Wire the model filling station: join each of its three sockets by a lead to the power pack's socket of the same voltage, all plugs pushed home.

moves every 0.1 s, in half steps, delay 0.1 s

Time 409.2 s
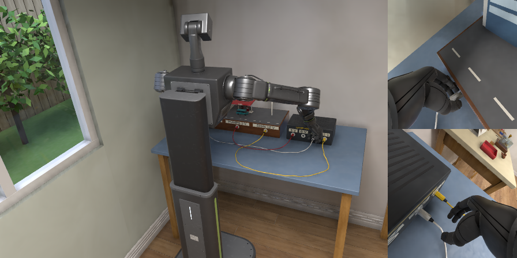C527 R644735641482596521585526454028t513519605i519559605m505559605r492534555l482533550e614645581 L499740730542590490580458457012t512475605i521451606m505449605r492467555l482467549e444652690

Lm500505500
Lt501496499i499503499m500501499
Lt501488497i498506499m500502498r500499499
Lt502483495i498509498m500505497r500500497l501500498
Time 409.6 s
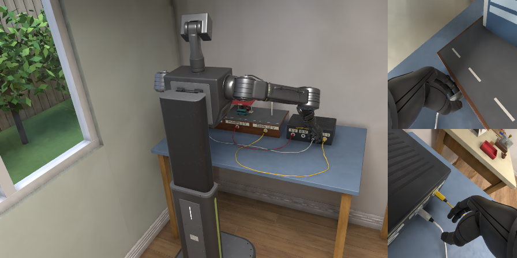C527 R644735641482596521585526454028t513519605i519559605m505559605r492534555l482533550e614645581 L499740730542590490580458457011t513475605i520451605m505452605r492467555l482467549e444652690

Lt501483495i498510497m499507497
Li498510496r500500498
Lr500500498l500500498
Lr500500498
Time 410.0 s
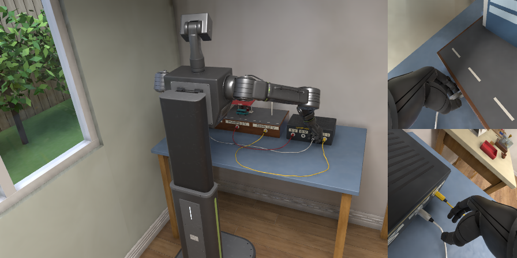C527 R644735641482596521585526454028t513519605i519559605m505559605r492534555l482533550e614645581 L499740731542590490580458457009t512473604i520452606m505452605r492466552l482467547e444652690

Lr500500498l500500498
Lt502481493i498511496m500508496r500500498l500499498
L502500501t503475490i497514494m500511494r500500498
L506500507t503475489r500499498l500499498
L508498508t503474489i497515494m499512494
L511498510r500499499
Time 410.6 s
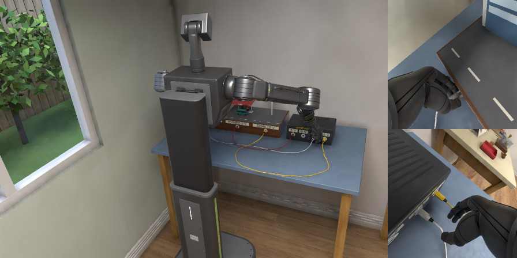C527 R644735641482596521585526454028t513519605i519559605m505559605r492534555l482533550e614645581 L499740731542590490580458457008t511473604i519452606m505452605r492466549l482466544e444652690

L511498510m500512494r500499499l500499499
L511498511i499516493
L511496512
L511496512
